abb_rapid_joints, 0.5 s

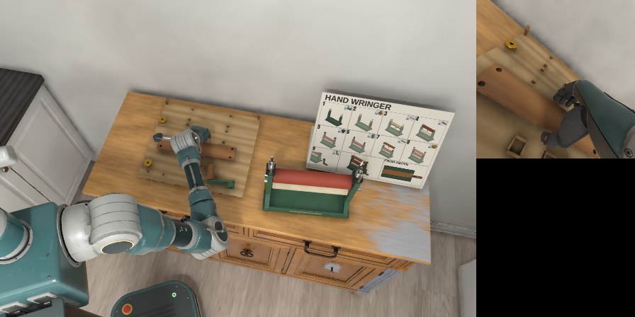R joints -2 30 2 94 10 -61 33, 491 -383 44, -1 0 -100, 88 -47 -1, 65, tips 15 7 124, 21 87 125, 4 87 125, -13 88 122, -28 90 109. Torso joints 882. Base. Camera -254 -348 1256, 47 -12 -88, -29 -96 -2
MoveAbsJ [-1.7,29.9,1.8,93.9,10.4,-60.9,33.0], vmax, fine, tool0;
g_MoveTo 65.5;
Set_thumb [15.1,6.7,124.3];
Set_index [21.0,87.0,125.3];
Set_middle [3.9,87.3,125.4];
Set_ring [-12.6,87.8,121.7];
Set_little [-27.9,90.0,109.0];
Set_torso [881.5];
Set_base [0.0,0.0,0.0];

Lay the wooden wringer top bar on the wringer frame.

MoveAbsJ [-1.6,29.3,1.5,92.1,9.6,-59.1,33.2], vmax, fine, tool0;
g_MoveTo 58.3;
Set_thumb [15.1,12.7,124.3];
Set_index [21.0,82.1,125.3];
Set_middle [3.9,82.3,125.4];
Set_ring [-12.6,82.8,121.7];
Set_little [-27.9,86.0,109.0];
Set_base [0.0,-0.1,0.0];
